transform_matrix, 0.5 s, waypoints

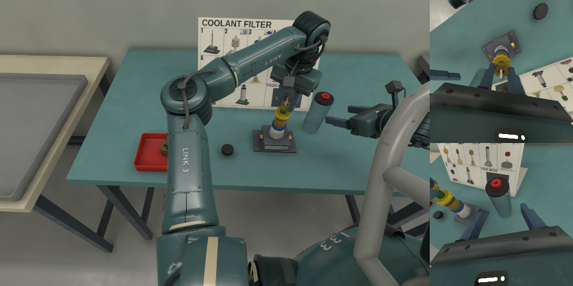R 533 -129 987, 71 43 -56, 52 -85 1, 80. L 526 40 1025, 0 0 -100, 62 79 0, 29. Base. Camera 34 207 1483, 60 4 -80, 6 -100 0
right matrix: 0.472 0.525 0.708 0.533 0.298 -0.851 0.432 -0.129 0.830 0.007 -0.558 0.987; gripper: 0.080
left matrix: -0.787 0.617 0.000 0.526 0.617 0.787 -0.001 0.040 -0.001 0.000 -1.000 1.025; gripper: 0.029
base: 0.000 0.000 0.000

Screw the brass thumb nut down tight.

right matrix: 0.472 0.525 0.708 0.533 0.298 -0.851 0.432 -0.129 0.830 0.008 -0.558 0.987
left matrix: -0.972 -0.236 0.001 0.526 -0.236 0.972 0.000 0.040 -0.001 0.000 -1.000 1.025; gripper: 0.040
